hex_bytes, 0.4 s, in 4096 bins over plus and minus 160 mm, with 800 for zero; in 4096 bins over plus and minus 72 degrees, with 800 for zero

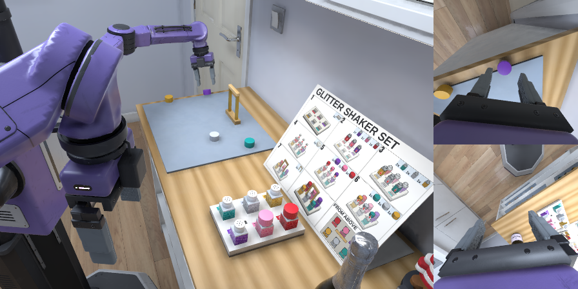R -131 331 279, 0 100 0, 9 0 100, 94. L -44 590 1284, 15 98 -13, 98 -17 -12, 56. Base. Camera 654, 0 59 81, 100 -1 0

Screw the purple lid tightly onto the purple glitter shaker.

80080080080080080000082F7C29E181A80D846674800800800
